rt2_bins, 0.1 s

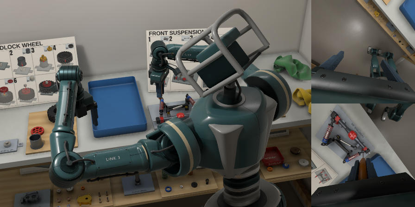R 504 -96 160, 1 0 -100, -54 84 -1, 20. L 339 372 308, 0 0 -100, 0 -100 0, 110. Base. Camera -733 849 1213, 65 -49 -58, -61 -79 -3

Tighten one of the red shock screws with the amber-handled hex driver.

0 128 128 128 128 128 86 220 128 128 128 128 128 128 0 128 128 128
